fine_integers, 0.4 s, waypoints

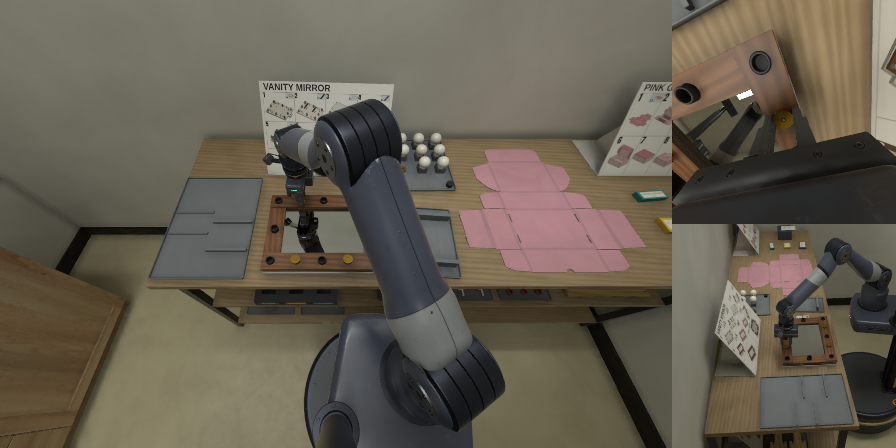R 486 376 858, 0 0 -100, 99 13 0, 27. Base. Camera 9 168 1515, 52 10 -85, 20 -98 0
48582,37614,85783,-20714,-23599,42,2682,0,0,0

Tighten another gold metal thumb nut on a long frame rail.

48653,37706,85762,-25041,-18994,0,1303,0,-16,2
